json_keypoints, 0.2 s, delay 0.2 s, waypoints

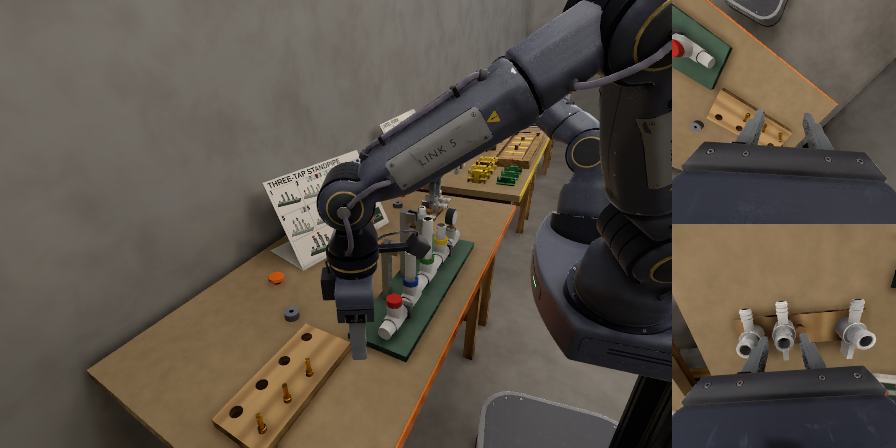R 485 -512 77, 0 1 -100, 17 99 1, 44. L 441 420 241, 0 0 -100, -36 93 0, 55. Base. Camera 281 785 628, 39 -80 -45, -91 -40 -9
{"right": {"points": [485.1, -513.2, 197.5, 479.3, -543.9, 77.3, 490.3, -480.8, 77.7]}, "left": {"points": [440.3, 420.1, 361.2, 427.1, 455.2, 241.1, 454.2, 384.8, 241.3]}, "base": [0.0, 0.0, 0.000]}

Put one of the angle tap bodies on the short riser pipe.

{"right": {"points": [484.0, -512.3, 184.8, 478.7, -544.2, 64.8, 490.2, -481.2, 64.7]}, "left": {"points": [440.2, 420.8, 361.0, 427.0, 455.9, 241.0, 454.1, 385.5, 241.1]}, "base": [0.0, -0.7, 0.000]}
